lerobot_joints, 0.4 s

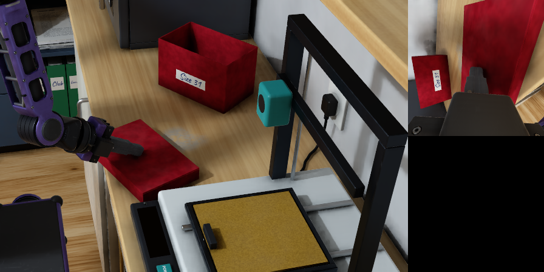R joints 24 27 -13 138 111 54 -70, 466 -113 44, 77 32 -56, -51 -22 -83, 0. Torso joints 80. Camera 285 -1220 880, 23 78 -58, 97 -26 4
{"j1.pos": 24.3, "j2.pos": 26.9, "j3.pos": -12.9, "j4.pos": 137.9, "j5.pos": 110.8, "j6.pos": 54.1, "j7.pos": -70.3, "grip.pos": 0, "t1.pos": 80.3}

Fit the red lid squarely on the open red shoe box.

{"j1.pos": 27.7, "j2.pos": 26.6, "j3.pos": -15.3, "j4.pos": 139.8, "j5.pos": 101.1, "j6.pos": 57.9, "j7.pos": -71.4, "grip.pos": 0, "t1.pos": 80.0}
